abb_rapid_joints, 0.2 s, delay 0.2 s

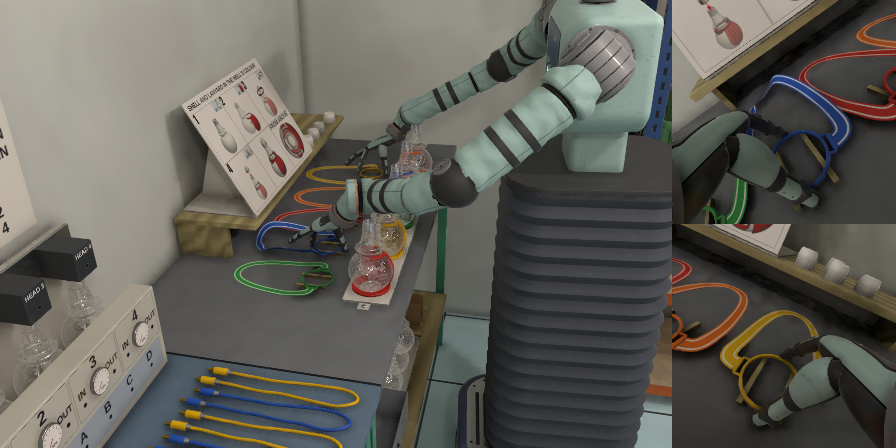R joints 23 53 -42 65 91 -26 16, 502 -386 813, 5 40 -91, 99 -16 -1, 81, tips 14 3 106, 23 83 106, 4 129 85. L joints 47 24 -65 61 43 -40 70, 555 72 814, -3 -25 -97, -100 9 0, 81, tips 15 2 106, 20 -82 107, 3 -129 85. Torso joints 361. Base. Camera 261 1410 1596, 18 -87 -47, -98 -18 -5
T_ROB_R: MoveAbsJ [23.3,53.2,-41.7,65.4,90.8,-26.2,16.2], vmax, fine, tool0;
T_ROB_R: g_MoveTo 80.6;
T_ROB_R: Set_thumb [14.2,3.3,106.5];
T_ROB_R: Set_index [22.5,83.1,106.1];
T_ROB_R: Set_middle [3.9,128.5,85.5];
T_ROB_L: MoveAbsJ [47.4,24.2,-65.0,61.0,43.1,-39.9,69.8], vmax, fine, tool0;
T_ROB_L: g_MoveTo 80.6;
T_ROB_L: Set_thumb [14.9,1.9,105.8];
T_ROB_L: Set_index [19.8,-81.9,106.6];
T_ROB_L: Set_middle [3.5,-129.2,85.4];
Set_torso [360.9];
Set_base [0.0,0.0,0.0];

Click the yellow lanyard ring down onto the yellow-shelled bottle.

T_ROB_R: MoveAbsJ [23.3,53.1,-41.7,65.3,90.8,-26.2,16.2], vmax, fine, tool0;
T_ROB_R: g_MoveTo 75.0;
T_ROB_R: Set_thumb [15.3,12.1,107.4];
T_ROB_R: Set_index [21.7,76.3,107.5];
T_ROB_L: MoveAbsJ [47.4,24.1,-65.0,60.9,43.2,-39.8,69.7], vmax, fine, tool0;
T_ROB_L: g_MoveTo 76.6;
T_ROB_L: Set_thumb [16.2,-11.6,107.2];
T_ROB_L: Set_index [21.8,-74.6,107.6];
T_ROB_L: Set_middle [3.5,-129.2,85.5];
Set_base [0.0,-0.1,0.0];
